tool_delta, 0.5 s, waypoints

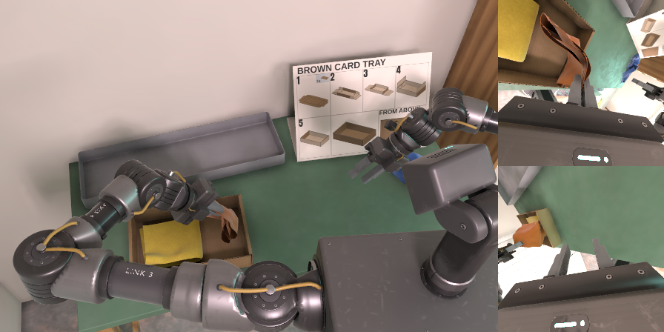R 275 1045 767, -62 77 -14, 76 64 13, 43. L -101 1028 652, 51 82 26, 73 -58 37, 3. Base. Camera 1203, -2 79 61, 100 2 0

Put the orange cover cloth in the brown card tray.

R500500500 L508471555521500500497 B500500500
